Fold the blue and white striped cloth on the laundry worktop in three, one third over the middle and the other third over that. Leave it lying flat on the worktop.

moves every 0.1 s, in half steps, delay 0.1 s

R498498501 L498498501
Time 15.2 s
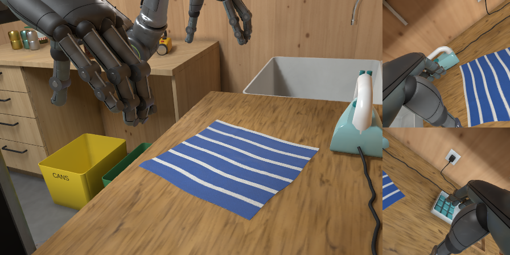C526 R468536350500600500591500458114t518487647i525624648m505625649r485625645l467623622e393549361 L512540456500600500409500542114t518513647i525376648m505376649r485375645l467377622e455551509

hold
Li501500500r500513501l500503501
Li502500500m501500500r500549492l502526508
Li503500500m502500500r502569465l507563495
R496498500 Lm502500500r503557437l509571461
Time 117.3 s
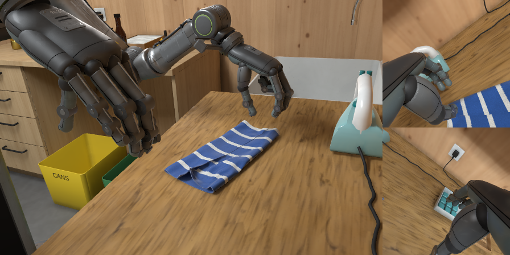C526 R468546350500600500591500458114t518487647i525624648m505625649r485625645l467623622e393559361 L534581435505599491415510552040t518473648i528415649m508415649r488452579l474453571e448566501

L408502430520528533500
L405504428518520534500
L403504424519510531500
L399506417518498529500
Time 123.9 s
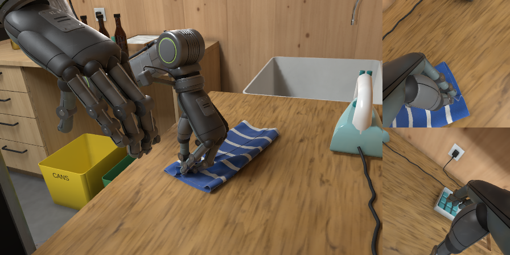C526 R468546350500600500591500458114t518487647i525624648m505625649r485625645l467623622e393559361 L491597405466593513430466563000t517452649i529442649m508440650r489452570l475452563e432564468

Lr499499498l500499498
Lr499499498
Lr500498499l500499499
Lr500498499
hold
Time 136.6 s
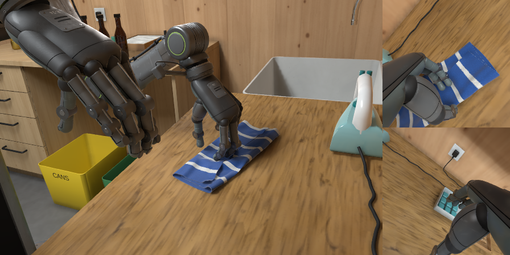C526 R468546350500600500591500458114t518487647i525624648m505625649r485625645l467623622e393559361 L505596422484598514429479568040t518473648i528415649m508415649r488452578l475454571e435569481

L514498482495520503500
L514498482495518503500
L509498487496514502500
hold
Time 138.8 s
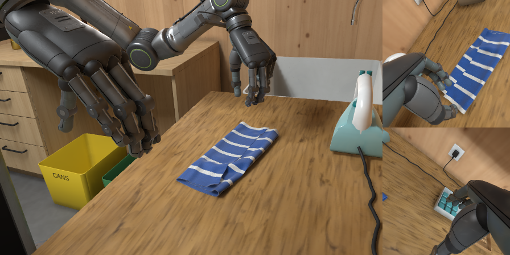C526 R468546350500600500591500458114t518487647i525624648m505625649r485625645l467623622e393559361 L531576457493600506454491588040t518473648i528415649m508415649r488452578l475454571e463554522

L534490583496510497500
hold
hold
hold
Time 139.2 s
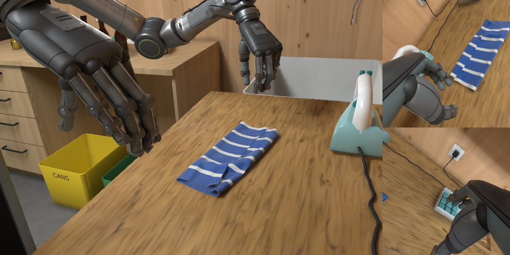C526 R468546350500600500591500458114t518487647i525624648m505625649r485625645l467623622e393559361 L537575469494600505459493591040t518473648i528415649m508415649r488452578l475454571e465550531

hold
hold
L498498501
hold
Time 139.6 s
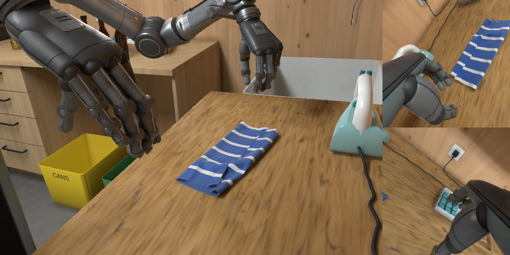C526 R468546350500600500591500458114t518487647i525624648m505625649r485625645l467623622e393559361 L537575469494600505459493591040t518473648i528415649m508415649r488452578l475454571e465550531

L481502482502496499500
L453508451504486503500
L424516423506476504500
L410522405509470505500
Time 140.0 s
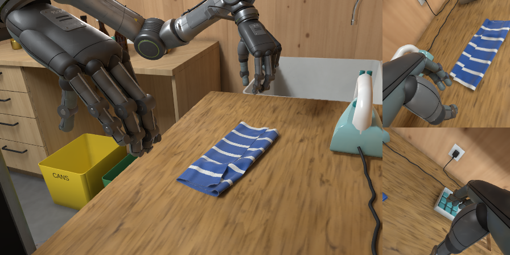C526 R468546350500600500591500458114t518487647i525624648m505625649r485625645l467623622e393559361 L533576466493600506455492589040t518473648i528415649m508415649r488452578l475454571e462555526

L408528402511466504500
L410532405511464506500
L417536411511464506500
L424540416511466504500
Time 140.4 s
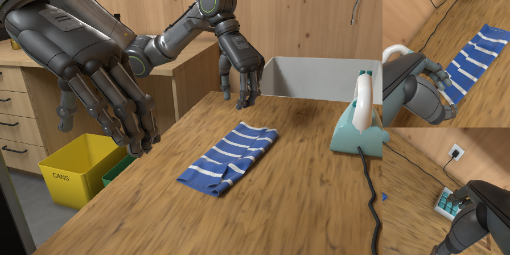C526 R468546350500600500591500458114t518487647i525624648m505625649r485625645l467623622e393559361 L519581451489599509440486579040t518473648i528415649m508415649r488452578l475454571e451565510

L431546422511468504500
L438550429510470502500
L450550444508474503500
L465548463507482501500
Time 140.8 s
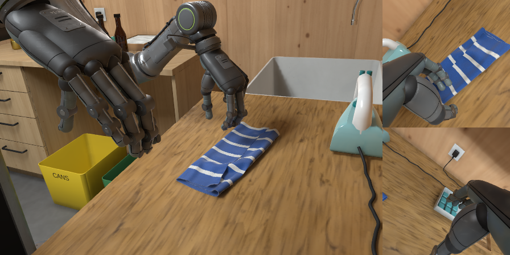C526 R468546350500600500591500458114t518487647i525624648m505625649r485625645l467623622e393559361 L508589438485598512427481565040t518473648i528415649m508415649r488452578l475454571e438571494

L480540481504488500500
L489532492
L497522495
L504512494
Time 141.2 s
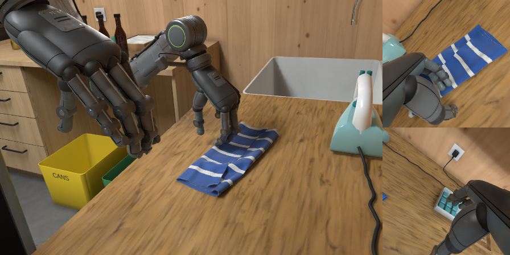C526 R468546350500600500591500458114t518487647i525624648m505625649r485625645l467623622e393559361 L505595435484598514423479560040t518473648i528415649m508415649r488452578l475454571e433573490

L507504492
L511500490
L510498493
hold
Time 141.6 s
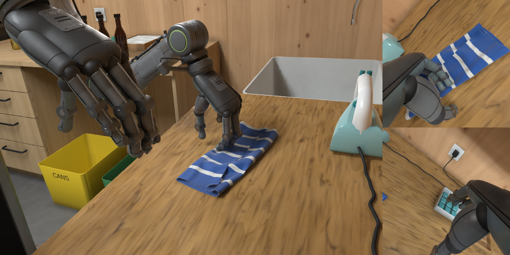C526 R468546350500600500591500458114t518487647i525624648m505625649r485625645l467623622e393559361 L506597433484598514423479560040t518473648i528416649m508415649r488452578l475454571e435572489

hold
L500498500i500500501
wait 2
L498498501i500499500
hold
Li500498500
L498496501
L498484501499498498500
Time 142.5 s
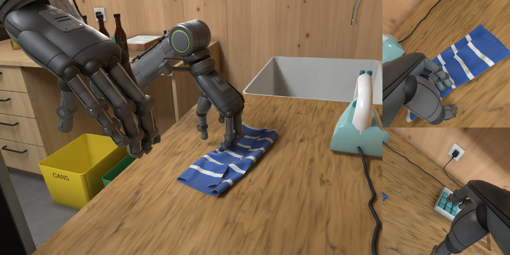C526 R468546350500600500591500458114t518487647i525624648m505625649r485625645l467623622e393559361 L507596433484598514423479560040t518473648i528416649m508415649r488452578l475454571e435572489

L502472499498496496500
L515470489497496495500
L530478479497498495500
L540494473i500501500
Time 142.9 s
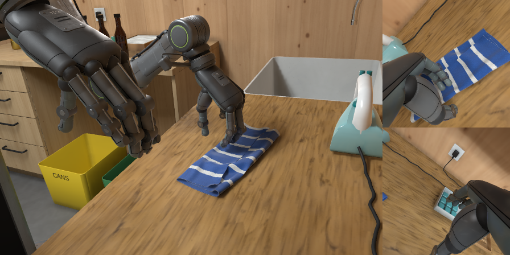C526 R468546350500600500591500458114t518487647i525624648m505625649r485625645l467623622e393559361 L509593431486598512421481559040t518473648i528415649m508415649r488452578l475454571e437570488

L541508474
L529516482
L515520491
L505516496
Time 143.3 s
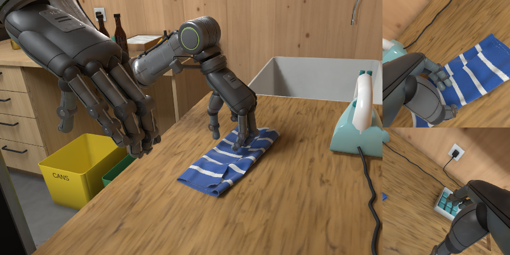C526 R468546350500600500591500458114t518487647i525624648m505625649r485625645l467623622e393559361 L515595428486598512421482559040t518473648i528416649m508415649r488452578l475454571e440567486

L499512498
L503506496
L506502495
L512500492
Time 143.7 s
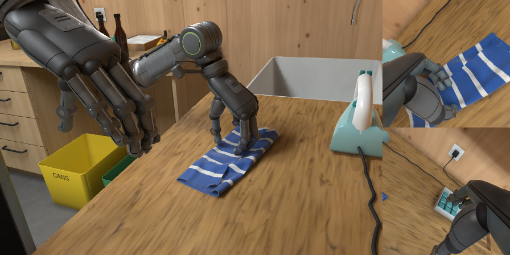C526 R468546350500600500591500458114t518487647i525624648m505625649r485625645l467623622e393559361 L516597427487598512421482559040t518473648i528417649m508415649r488452578l475454571e440567486

L512500492i500499500
L508500494i500498500
hold
hold
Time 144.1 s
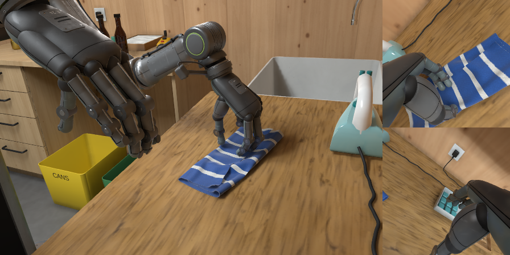C526 R468546350500600500591500458114t518487647i525624648m505625649r485625645l467623622e393559361 L517597426487598512421482559039t518473648i528417649m508415649r488452578l475454571e442566485

Li501497500
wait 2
Li500497501
hold
L499490498501500502500
L502476490504498505500
L501464469506494508500
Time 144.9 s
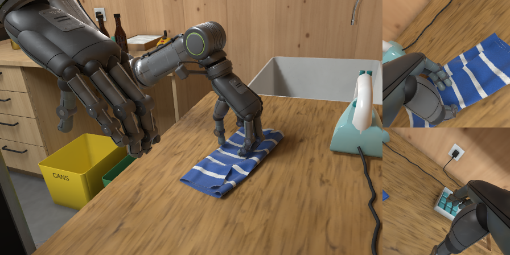C526 R468546350500600500591500458114t518487647i525624648m505625649r485625645l467623622e393559361 L517596425486598512421482559041t518473648i528414649m508415649r488452578l475454571e443565484

L497464433510488513500i500501500
L488474408512484516500i500502500
L481486397514482516500
L476498410512484512500
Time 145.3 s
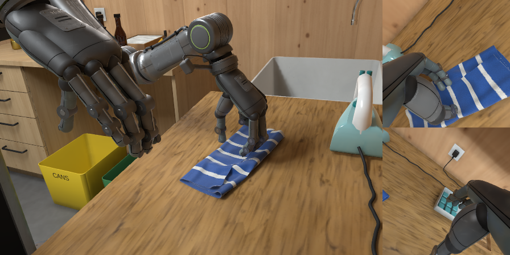C526 R468546350500600500591500458114t518487647i525624648m505625649r485625645l467623622e393559361 L517592415478596516419473552041t518473648i528415650m508415649r488452578l475454571e447555472

L478510438511488508500
L480516467506492504500
L481518491
L481512507
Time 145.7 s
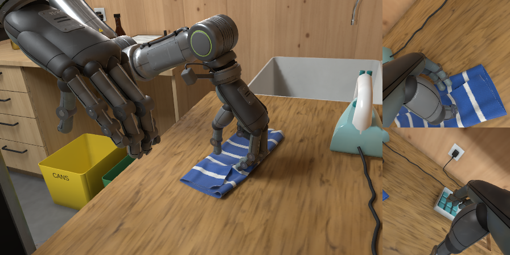C526 R468546350500600500591500458114t518487647i525624648m505625649r485625645l467623622e393559361 L513593405472594520417466545040t518473648i528415650m508415649r488452578l475454571e446551465

L477508513
L474504516
L473500517
L477498517
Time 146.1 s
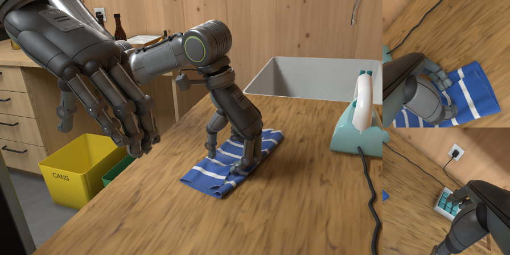C526 R468546350500600500591500458114t518487647i525624648m505625649r485625645l467623622e393559361 L510595407472594520417466544040t518473648i528415650m508415649r488452578l475454571e443555466

L484498512
hold
hold
hold
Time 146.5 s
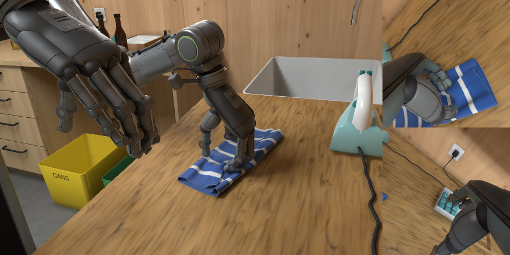C526 R468546350500600500591500458114t518487647i525624648m505625649r485625645l467623622e393559361 L508595408472594520417466545040t518473648i528415650m508415649r488452578l475454571e441556467

L497502504490500489500t500498500i500503500m500501501
L495504504483500477500t500495500i500505500m500504501
L494506507476500467500t500496499i500503499m500502499l500500499
L494504507474500463500t501491499i499505499m500504499r500500498l500500498
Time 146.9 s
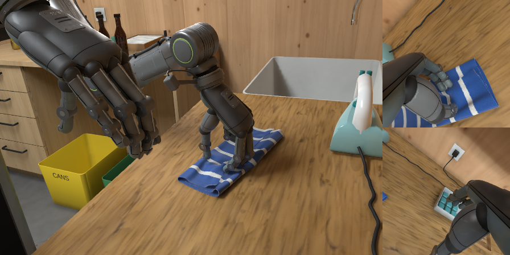C526 R468546350500600500591500458114t518487647i525624648m505625649r485625645l467623622e393559361 L508596408481597513415477547033t518470648i528419649m508418649r488452578l475454571e436562469

L494506505475500465500t500500499i500501500m500501500r500500501l501500500
L494506505479500468500t500497500i500503500m500503500r499500500l501500500
L495504504485500476500t499503500i500499500m500501500r500500501l500500501
Lt500502501i500499500
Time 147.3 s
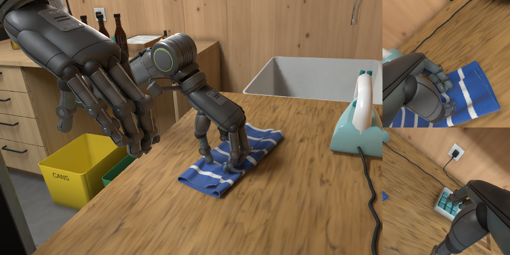C526 R468546350500600500591500458114t518487647i525624648m505625649r485625645l467623622e393559361 L508597408498600501412498548028t518467647i528422649m508420649r488452578l475454571e424571472

hold
hold
hold
hold
L495498503501500502500t500496500i500503500m500503500
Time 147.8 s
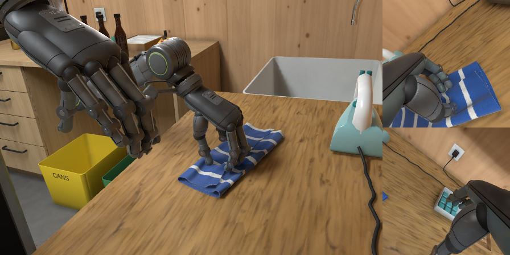C526 R468546350500600500591500458114t518487647i525624648m505625649r485625645l467623622e393559361 L508597408501600499412501548031t518469648i528420649m508420649r488452578l474454571e422572473

L494500505502500504500t500494500i500504500m500505500
L494500505500500504500i500505500
L494498505t500495500i500505500m500505500
L494498505497500504500t500495500i500505500m500505500
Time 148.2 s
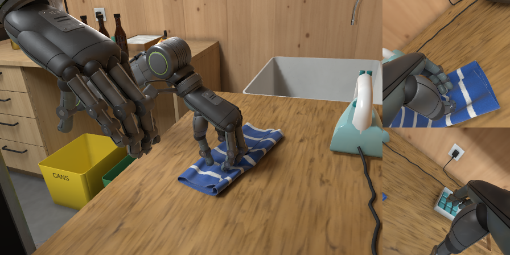C526 R468546350500600500591500458114t518487647i525624648m505625649r485625645l467623622e393559361 L507597409499600499412500548019t518463648i528426649m508426649r488452578l474454571e423572473

L492498506t500495500i500505500m500505500
L492498506t500495500i500505500m500505500
L492498506t500495500i500505500m500505500
L492498506t500495500i500505500m500505500
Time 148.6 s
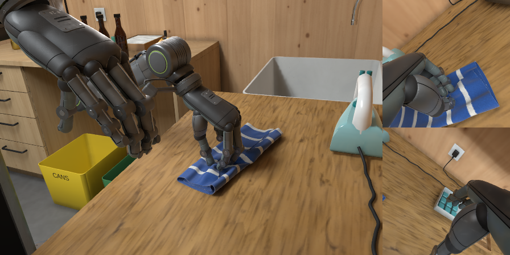C526 R468546350500600500591500458114t518487647i525624648m505625649r485625645l467623622e393559361 L506597409498600498412499548007t518457648i528432649m508432649r488452578l474454571e422572473

L492498506t500495500i500505500m500506500
Lt500494500i500506500m500506500
Lt500494500i500506500m500506500
L496500502t500493499i500507499m500507499
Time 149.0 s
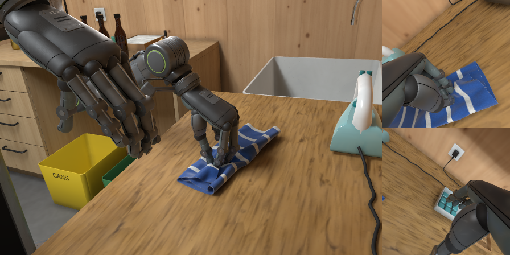C526 R468546350500600500591500458114t518487647i525624648m505625649r485625645l467623622e393559361 L506597410498600498412499548000t518453649i529437650m508437651r488452578l474454571e421573473

Li499504499m499504498
Lt500487496i498507498m499507496r500500498l501500498
Lt501481494i497508497m498509495r500500496l501499497
Lt501480493i497509496m499510495
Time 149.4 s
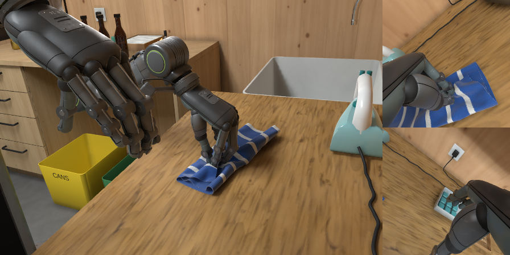C526 R468546350500600500591500458114t518487647i525624648m505625649r485625645l467623622e393559361 L505597410498600498412499548000t518453649i529439650m508438650r488452576l475453569e421573473

Lr500500497l501499497
Lr500500497l501499497
Lr500500497
Lr500500497l500500497
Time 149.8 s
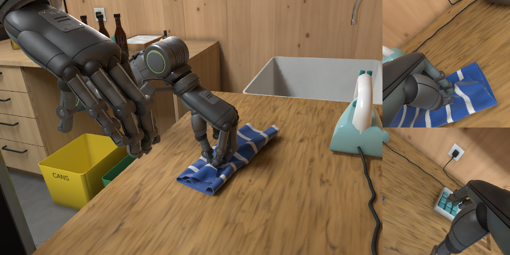C526 R468546350500600500591500458114t518487647i525624648m505625649r485625645l467623622e393559361 L505597410498600498412499548000t518452649i529438650m508438650r489452572l475452565e421573473

L499498503r500499497l500500497
L499492503r499499497
L502484499r499499497l500499498
L505480496l500499498
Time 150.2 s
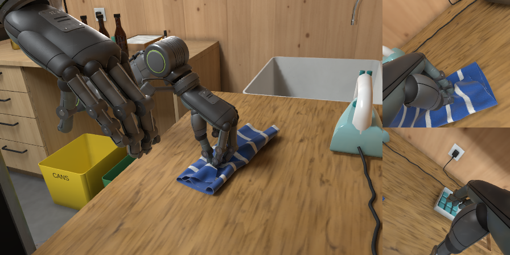C526 R468546350500600500591500458114t518487647i525624648m505625649r485625645l467623622e393559361 L506597410498600499412499548000t518452649i529438650m508438650r488451569l475452562e421573473

L510476493r500499498
L513480490r500498499l500499499
L515482489r500498499
L512490492
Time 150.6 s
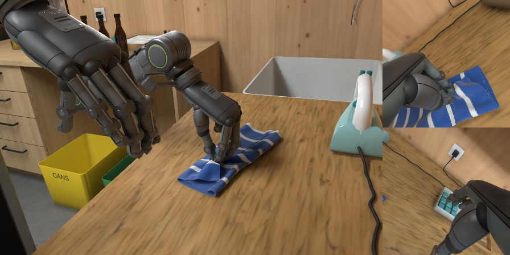C526 R468546350500600500591500458114t518487647i525624648m505625649r485625645l467623622e393559361 L508594408498600498412499548000t518452649i529438650m508438650r488449567l474450561e424571472

hold
hold
hold
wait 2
L503500496
